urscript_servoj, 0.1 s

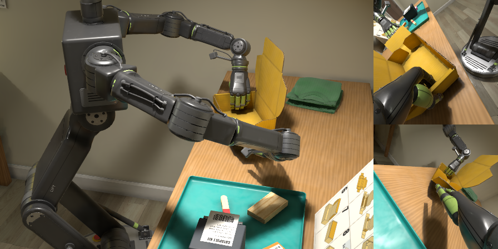R joints 86 56 -114 70 -28 62 78, 482 -296 880, 1 19 -98, 3 98 19, 28, tips 56 104 74, 26 141 101, 5 153 103, -18 145 97, -40 123 85. L joints 74 33 -86 71 105 -71 -71, 509 146 865, 1 17 -98, 23 96 17, 3, tips 18 -34 124, 20 -53 124, 4 -51 123, -12 -53 120, -27 -52 109. Torso joints 447. Base. Camera 66 -1422 1732, 14 85 -50, 98 -17 -2
servoj([1.4995, 0.9808, -1.9972, 1.2248, -0.4876, 1.0823, 1.3593]) # right
rq_move(181) # right
set_thumb([0.056, 0.104, 0.074]) # right
set_index([0.026, 0.141, 0.101]) # right
set_middle([0.005, 0.153, 0.103]) # right
set_ring([-0.018, 0.145, 0.097]) # right
set_little([-0.040, 0.123, 0.085]) # right
servoj([1.2847, 0.5745, -1.5085, 1.2418, 1.8342, -1.2442, -1.2323]) # left
rq_move(247) # left
set_thumb([0.018, -0.034, 0.124]) # left
set_index([0.020, -0.053, 0.124]) # left
set_middle([0.004, -0.051, 0.123]) # left
set_ring([-0.012, -0.053, 0.120]) # left
set_little([-0.027, -0.052, 0.109]) # left
set_torso([0.447])
set_base([0.000, 0.000, 0.0000])

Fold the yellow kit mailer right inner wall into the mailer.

servoj([1.4914, 0.9764, -1.9840, 1.2283, -0.4706, 1.0814, 1.3572]) # right
rq_move(179) # right
set_thumb([0.055, 0.104, 0.074]) # right
set_index([0.027, 0.143, 0.097]) # right
set_middle([0.004, 0.156, 0.099]) # right
set_ring([-0.018, 0.145, 0.098]) # right
servoj([1.2750, 0.5645, -1.5159, 1.2326, 1.8293, -1.2377, -1.2357]) # left
rq_move(255) # left
set_thumb([0.020, -0.066, 0.109]) # left
set_index([0.020, -0.040, 0.118]) # left
set_middle([0.004, -0.048, 0.122]) # left
set_base([0.000, 0.000, -0.0002])
